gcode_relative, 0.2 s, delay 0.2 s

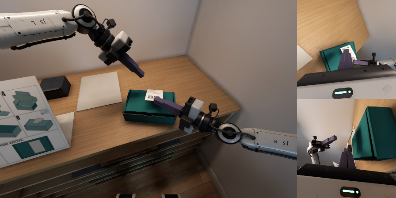R 457 -36 135, 60 79 -10, -19 1 -98, 0. L 561 34 194, 4 -62 -78, -17 -77 61, 0. Base. Head 0 49. Camera 148 0 496, 66 0 -75, 0 -100 0

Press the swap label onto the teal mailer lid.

T1 G91 G1 X0.0 Y-0.1 Z-16.0 A0.0 B0.0 C0.0 S0.0
T2 G91 G1 X-6.3 Y-15.9 Z-32.9
